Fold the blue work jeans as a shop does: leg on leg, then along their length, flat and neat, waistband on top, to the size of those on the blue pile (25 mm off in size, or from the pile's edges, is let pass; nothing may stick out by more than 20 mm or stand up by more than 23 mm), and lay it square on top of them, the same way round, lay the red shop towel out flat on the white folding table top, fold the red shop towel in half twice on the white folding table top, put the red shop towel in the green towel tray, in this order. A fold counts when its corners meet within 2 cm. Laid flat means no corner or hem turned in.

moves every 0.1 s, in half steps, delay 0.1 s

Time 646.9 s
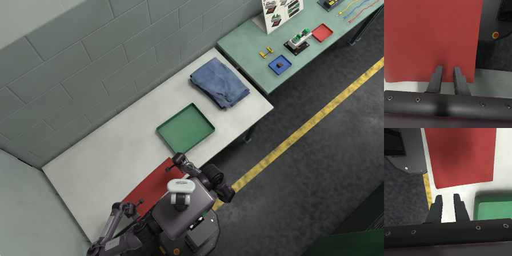C568 R483999386500600500435500576020e555990338 L409999315500600501565500424020e379950252

L508448496
L509448497
L509454494
L505472496
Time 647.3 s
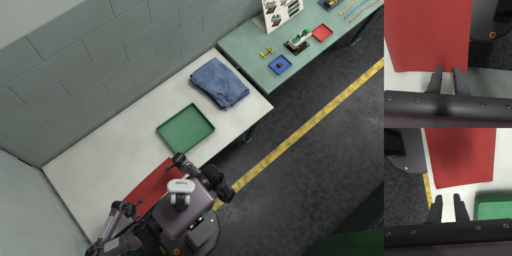C568 R483999386500600500435500576020e555990338 L410999314500600501565501424020e378946250

L504490498
hold
hold
hold
hold
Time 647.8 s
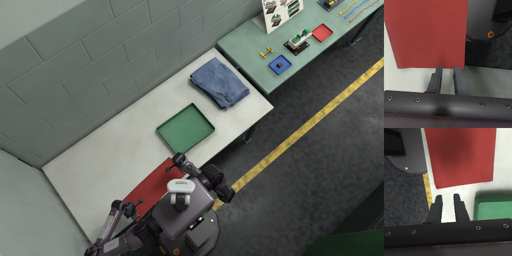C568 R483999386500600500435500576020e555990338 L410999314500600501565500424020e378944250

hold
L504498501
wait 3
B500499502
B499498507
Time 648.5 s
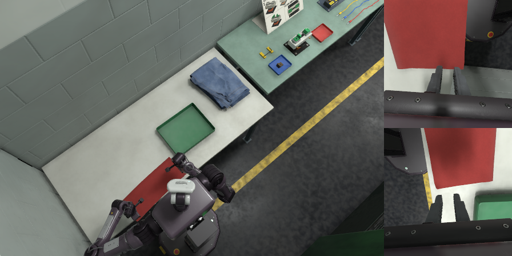C568 R483999386500600500435500576020e555990338 L411999314500600501565500424020e378945250

B497495515
B495492523
B494490531
L504498501 B493488539
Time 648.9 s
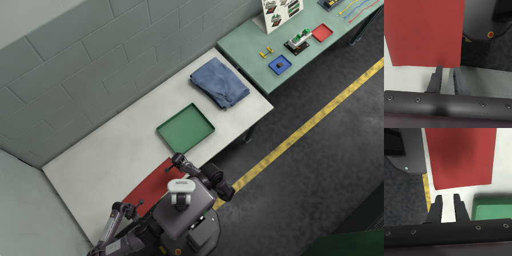C568 R481999386501600500432501573020e556990340 L412999310500600501568500427020e382945246

B492485545
B491483551
B490481558
B489480563
